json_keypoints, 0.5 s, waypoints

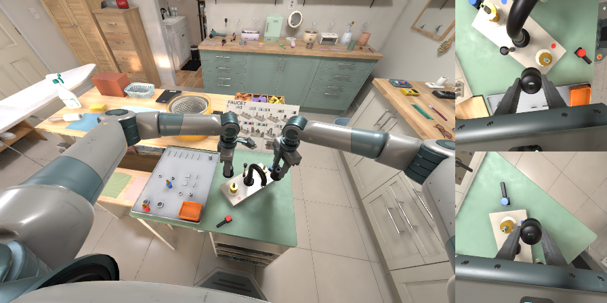R 606 -140 151, 0 0 -100, -88 -47 -1, 47. L 581 88 151, -1 0 -100, -100 0 1, 47. Base. Head 10 48. Camera 135 13 778, 66 12 -75, 17 -98 0
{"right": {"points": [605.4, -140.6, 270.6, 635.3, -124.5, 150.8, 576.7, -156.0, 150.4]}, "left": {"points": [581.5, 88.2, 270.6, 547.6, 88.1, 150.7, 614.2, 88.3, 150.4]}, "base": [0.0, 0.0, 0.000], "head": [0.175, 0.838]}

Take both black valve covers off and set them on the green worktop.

{"right": {"points": [561.2, -185.4, 202.5, 588.6, -177.1, 82.6, 534.3, -192.9, 82.5]}, "left": {"points": [617.9, 117.9, 201.8, 595.3, 134.9, 81.8, 641.0, 101.8, 81.8]}, "base": [0.0, 0.1, 0.000]}
